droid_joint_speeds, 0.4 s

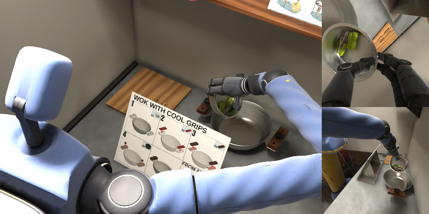R joints 99 60 -109 108 -32 17 29, 809 -195 241, 26 70 -66, -51 68 53, 0, tips 0 -12 176, 15 10 178, -15 7 178. Torso joints 714. Base. Camera -450 -597 1549, 61 31 -73, 44 -90 -1

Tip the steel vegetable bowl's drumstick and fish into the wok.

[-0.09, 0.10, -0.01, -0.03, 0.23, 0.14, -0.04, 1.00, 0.000, 0.000, 0.000, 0.000, -0.003, 0.000, 0.000, 0.000, 0.000, 0.005, 0.000, 0.000, 0.000]
